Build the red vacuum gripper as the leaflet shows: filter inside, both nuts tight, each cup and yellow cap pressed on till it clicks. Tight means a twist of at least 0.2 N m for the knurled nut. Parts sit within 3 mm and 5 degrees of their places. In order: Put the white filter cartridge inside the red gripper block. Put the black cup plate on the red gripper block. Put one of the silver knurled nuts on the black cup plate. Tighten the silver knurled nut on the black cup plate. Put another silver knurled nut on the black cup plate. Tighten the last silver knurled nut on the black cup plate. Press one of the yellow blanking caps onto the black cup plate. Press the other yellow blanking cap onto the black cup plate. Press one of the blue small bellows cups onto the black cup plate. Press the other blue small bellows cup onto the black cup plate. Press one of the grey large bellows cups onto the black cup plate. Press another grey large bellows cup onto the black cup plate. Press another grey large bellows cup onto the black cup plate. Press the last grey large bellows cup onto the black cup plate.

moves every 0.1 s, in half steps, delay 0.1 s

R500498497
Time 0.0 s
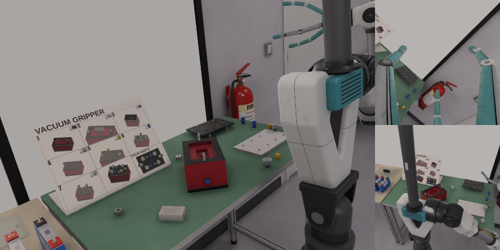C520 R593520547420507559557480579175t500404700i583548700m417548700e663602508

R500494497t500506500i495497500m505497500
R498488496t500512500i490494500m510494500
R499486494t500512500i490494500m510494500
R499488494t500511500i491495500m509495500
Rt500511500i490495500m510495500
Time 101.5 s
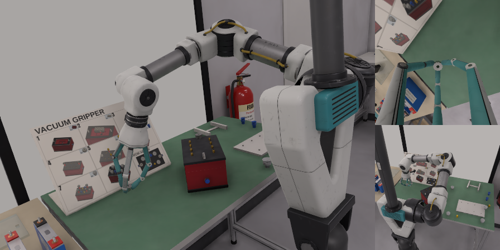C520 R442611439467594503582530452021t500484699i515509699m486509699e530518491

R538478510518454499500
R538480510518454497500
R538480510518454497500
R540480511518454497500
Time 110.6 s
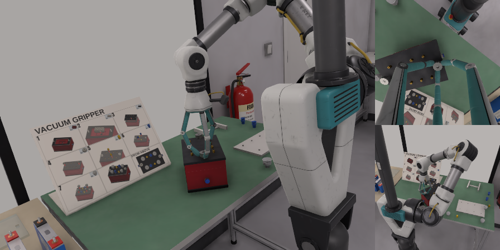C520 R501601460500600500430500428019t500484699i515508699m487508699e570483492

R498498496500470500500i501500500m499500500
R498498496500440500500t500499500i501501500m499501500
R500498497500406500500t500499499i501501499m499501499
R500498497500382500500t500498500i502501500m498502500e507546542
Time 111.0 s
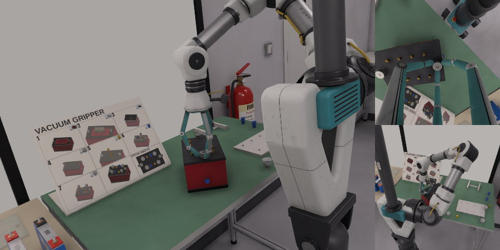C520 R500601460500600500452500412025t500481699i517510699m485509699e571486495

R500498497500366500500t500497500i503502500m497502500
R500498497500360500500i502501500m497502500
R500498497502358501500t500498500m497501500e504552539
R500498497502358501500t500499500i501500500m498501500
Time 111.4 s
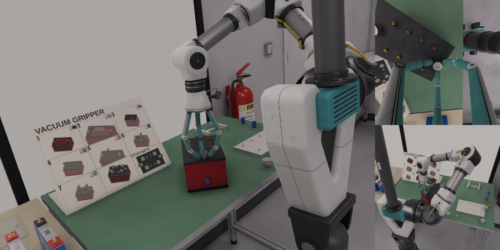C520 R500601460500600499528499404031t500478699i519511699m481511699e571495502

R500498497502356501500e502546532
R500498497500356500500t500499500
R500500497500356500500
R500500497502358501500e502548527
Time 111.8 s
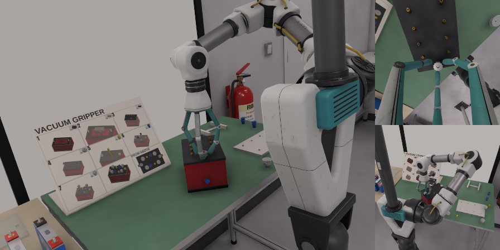C520 R500601459500600499589500455033t500477699i520511699m480512699e571502507

R500498497502358501500
R500498497502356501500e502538520
R500498497500356500500
R500498497502356501500
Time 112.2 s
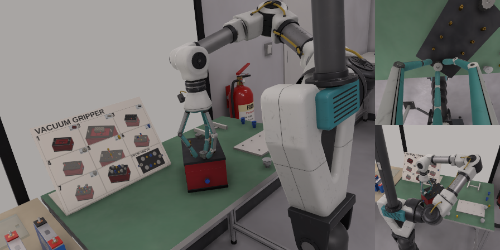C520 R500601459500600499594501535033t500477699i520511699m480512699e571509511

R501498498502358501500e502538517
R501498498502358501500
R500498497501356498500
R500498497501356498500e496534512
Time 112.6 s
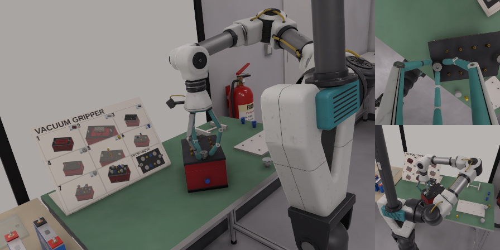C520 R501600460499600500548501588033t500477699i520511699m480512699e571514513

R498500496500356500500
R501498496500356500500
R501498496502356501500e501532511
R500498497502358501500
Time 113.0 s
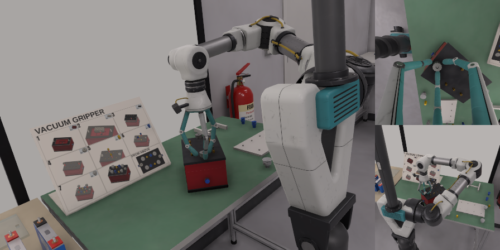C520 R501601460500600500459500591033t500477699i520511699m480512699e569521515

R500498497502358501500e501530508
R500498497500358500500
R500500497500356500500e499530507
R500498497501364498500
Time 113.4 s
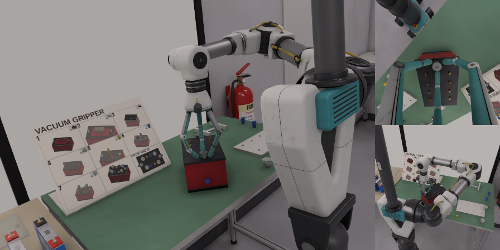C520 R500601460500600499405500533033t500477699i520511699m480512699e569526516

R500498497502402501500
R500498497500446500500
R500500497500478500500
R500498497
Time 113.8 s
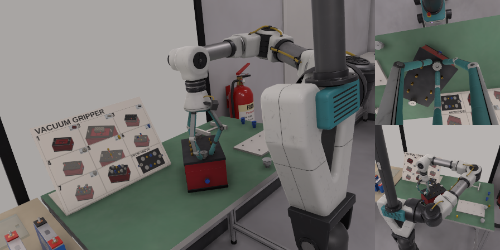C520 R500601460500600499400500490033t500477699i520511699m480512699e569528517

hold
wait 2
Rt500504500i497498500m504498500
hold
Rt500504500i497498500m503498500
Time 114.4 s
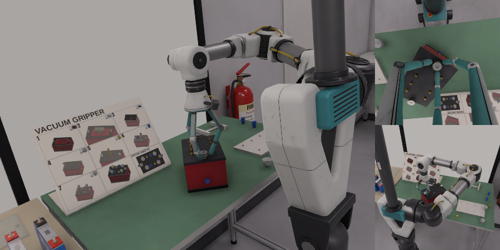C520 R500601460500600499401500489029t500479699i518510699m482511699e568528517

R500498497500502500500t500504500i497498500m503498500
R500498497500508500500t500500501i497498500m503498500
R500498497500514500500t500499500i497498500m503498500
R500498497500532500500t500504499m503498499
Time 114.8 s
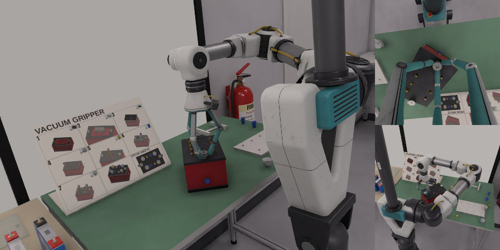C520 R501601460500600499400500492024t500480700i516509699m485509699e569528517

R500498497501554498500t500513495i487493495m512493495e504488498
R500498497501586498500t500520493i477488490m522487490
R498498496500612500500t500521493i474486489m524484489e508476496
R498498496500630500500i475487489m523483489
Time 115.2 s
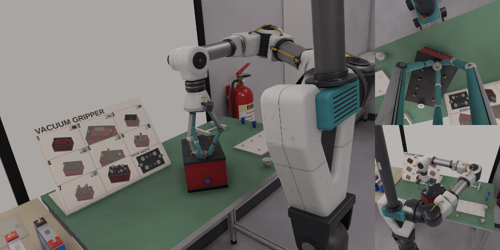C520 R501601460500600500403500526020t500483699i514507699m488510698e569525516

R500498497500638500500m522482489e511474496
R501498496500642500500t500514496i484493494m514487494
R500498497500644500500m514486494e509470492
R499498494500644500500
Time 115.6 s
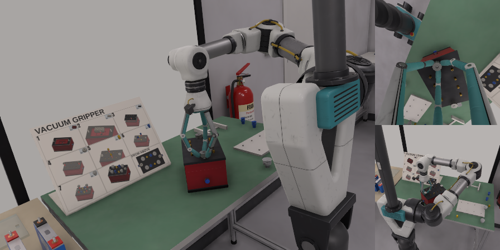C520 R501601460500600500449500586020t500482699i513508699m487509699e569521515

R499498494500644500500t500515495i483491493m517486492
R498498496500642500500t500517495i480489492m520484491e509470492
R498498496500642500500t500518494i478487491m523482489
R498498496500642500500t500519493i477486490m524481488
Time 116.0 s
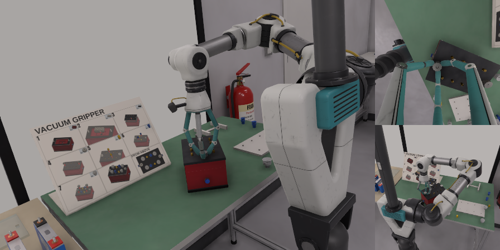C520 R501601460500600500528500596020t500483699i513509699m486510699e570515513

R498498496500644500500e509468489
R498498496500644500500m523481489
R498498496500644500500e510462485
R498498496500642500500
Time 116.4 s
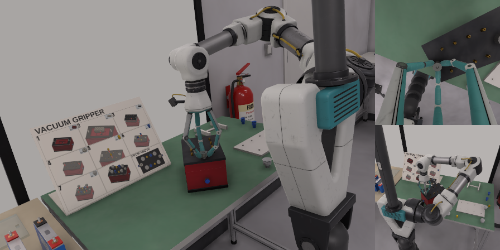C520 R501601460500600500589500545020t500484698i513509699m487510699e570509511

R498498496500642500500
R498498496500642500500t500518494m524480488e509460482
R498498496500644500500
R498498496500644500500
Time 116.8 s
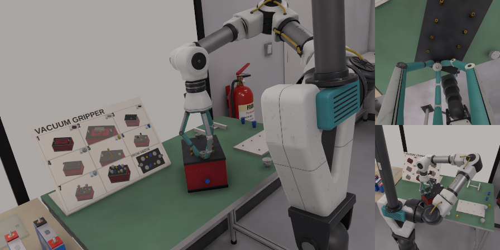C520 R501601460500600499597500476020t500484698i513509699m487510699e571505508

R497498497500644500500
R497498497500642500500e505456471
R497498497500642500500m522480488
R497498497500642500500
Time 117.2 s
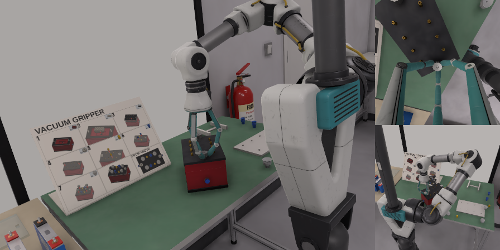C520 R501601459500600499548499413019t500483698i514508699m487510699e571497504

R497498497500644500500
R497498497500644500500
R498498499500636500500e499450456
R498498499500598500500
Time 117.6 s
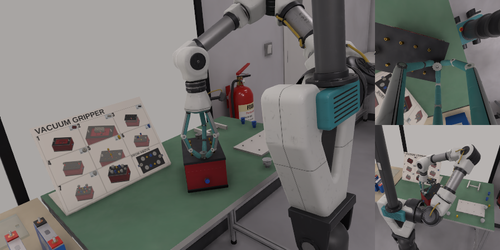C520 R501601459500600499460499408019t500483699i514507699m488509698e571487496

Ri475488490m521480489
hold
R498498499500506500500
hold
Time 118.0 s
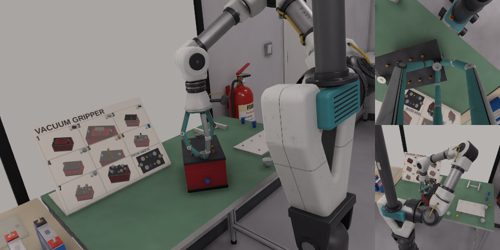C520 R501601459500600499433499426019t500483699i513508699m487509699e571484493

hold
hold
Rt500510497i488494495m511489495
R498498499500494500500t500499500i500500501m500500501
R498498499500470500500i501500500m499500500
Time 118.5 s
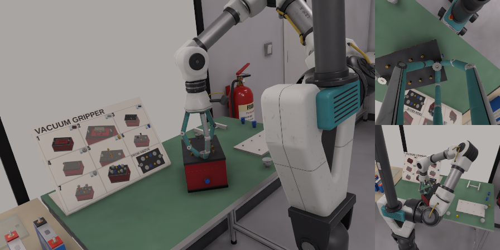C520 R500601459500600499432499426021t500481699i514508699m487509699e571484493

R498498499500442500500t500499500i501501500m499501500
R501498498502408501500t500499500i501501499m498501499
R500498497502382501500t500498500m498501500
R503498497503366500500t500497500i501500500m498501500
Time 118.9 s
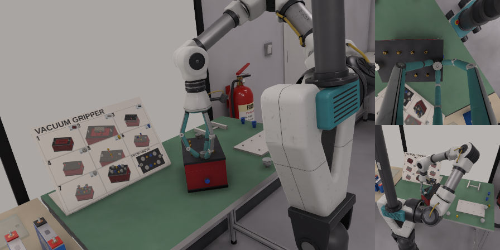C520 R500601459499600499471499404026t500479699i517510699m485510699e571489498

R500498497503360500500t500499500i501500500e501550540
R500498497503358500500m499501500
R500498497500358500500i502501500m498501500
R500498497500358500500e502548532
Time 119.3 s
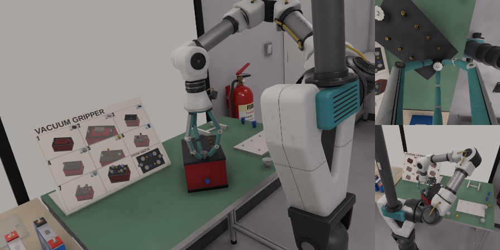C520 R501601459500600500549500413029t500478699i518510699m483511699e571498504

R500498497500356500500
R500498497502356501500t500499500m498500500
R500498497502356501500i501500500e501544524
R500500497502358501500
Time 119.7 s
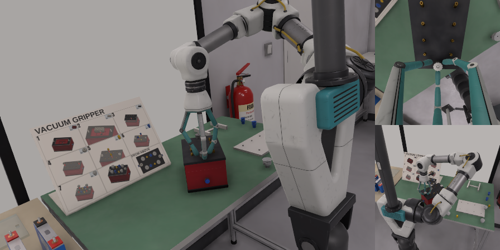C520 R501601460500600500597500476032t500477699i519511699m481512699e571505509

R500498497500358500500
R500498497500358500500i501501500e499538517
R500498497500358500500
R500498497502358501500
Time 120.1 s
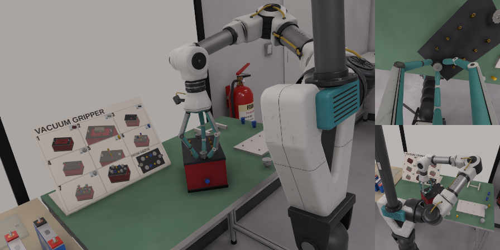C520 R500601460500600499584500554033t500477699i520512699m480512699e570511512

R500498497502356501500
R501500496502356501500e500534513
R500500497500356500500
R500498497500358500500
